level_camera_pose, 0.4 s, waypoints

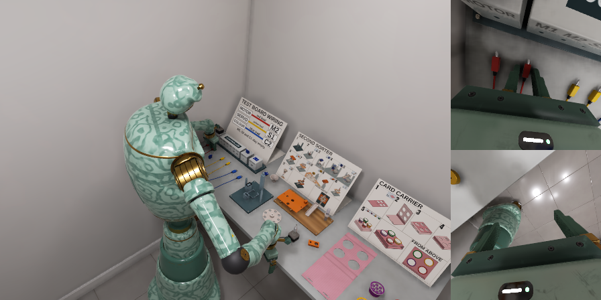R 209 1238 757, 0 100 0, 33 0 -94, 110. L -52 1284 1614, 15 98 14, 67 0 -74, 26. Base. Camera 1300, 2 63 78, 100 -2 0
R552810439500600500533500406110 L487821654515598514567500426026 B500500500

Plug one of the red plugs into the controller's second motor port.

L487819654515598514567500426000
